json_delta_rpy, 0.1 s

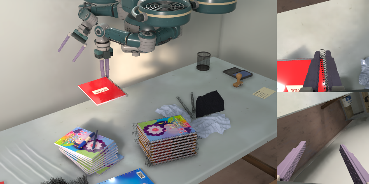R 412 -190 224, 71 1 -70, 61 -52 60, 80. L 359 86 191, 1 5 -100, -99 12 0, 12. Camera 1318 1549 1006, -55 -69 -46, -78 62 0

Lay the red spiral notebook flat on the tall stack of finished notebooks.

{"left": {"position": {"x": 2.9, "y": 20.5, "z": 0.8}, "rotation": {"roll": 0.1, "pitch": -0.2, "yaw": 3.6}, "grip": 0.00}}
